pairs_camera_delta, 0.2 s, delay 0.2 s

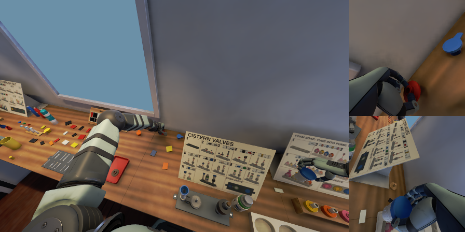R 592 253 511, 0 72 69, -56 -58 60, 46, tips 12 11 104, 18 69 106, 3 70 105, -11 63 102. L -96 123 888, 0 72 70, -27 67 -69, 8, tips 15 -25 90, 15 -52 92, 5 -38 53, -8 -36 47. Base. Head 16 44. Camera 751, 0 -72 -70

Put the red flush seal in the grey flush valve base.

R: position x=+0 y=+0 z=+0 grip=-15 thumb thumb_x=+2 thumb_y=+23 thumb_z=-5 index index_x=-1 index_y=-13 index_z=-2 middle middle_x=+0 middle_y=-8 middle_z=-2 ring ring_x=+1 ring_y=-2 ring_z=+0 | L: position x=+0 y=+0 z=+0 grip=-8 thumb thumb_x=+1 thumb_y=-14 thumb_z=-7 index index_x=+2 index_y=+15 index_z=-9 middle middle_x=+0 middle_y=+0 middle_z=+0 ring ring_x=+0 ring_y=+0 ring_z=+0 | base forward=-6 left=-1 turn_left=+0.0
